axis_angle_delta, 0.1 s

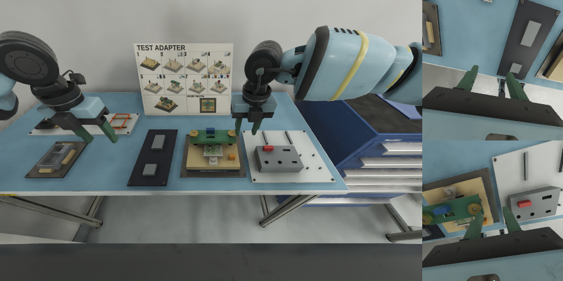R 512 -113 974, 0 0 -100, 1 -100 0, 44. L 455 314 1002, 0 0 -100, 1 -100 0, 62. Base. Head 0 50. Camera 191 0 1305, 64 0 -77, 0 -100 0

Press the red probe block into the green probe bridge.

right position: -1.1 -5.3 -0.7; rotation: -0.58 0.79 0.21 0.3
left position: 0.0 0.0 0.0
base: 0.0 0.0 0.0
head: 0.1 -0.1
